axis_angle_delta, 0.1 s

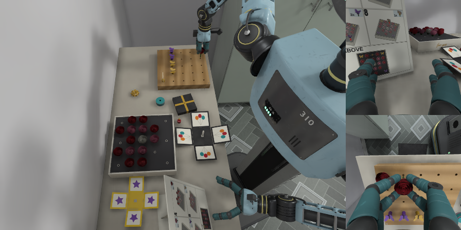R -2 -633 854, 0 0 -100, 35 94 0, 9, tips 19 -12 130, 19 13 131, -19 14 130, -19 -13 130. L 274 63 816, 80 -54 -26, -56 -83 0, 112, tips 19 66 131, 19 -66 131, -19 -66 131, -19 66 131. Base. Camera 483 142 1642, -20 -49 -85, -92 39 -1

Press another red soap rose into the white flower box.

right position: 1.8 0.9 3.9; rotation: 0.93 0.32 0.20 0.1; gripper: 0.0; thumb: 0.0 0.7 -0.3; index: 0.0 -1.2 -0.5; middle: 0.0 -1.0 -0.4; ring: 0.0 1.1 -0.5
left position: 0.0 0.0 0.0; rotation: -0.68 0.72 -0.09 0.1; thumb: 0.0 0.0 0.0; index: 0.0 0.0 0.0; middle: 0.0 0.0 0.0
base: 0.0 0.0 0.0
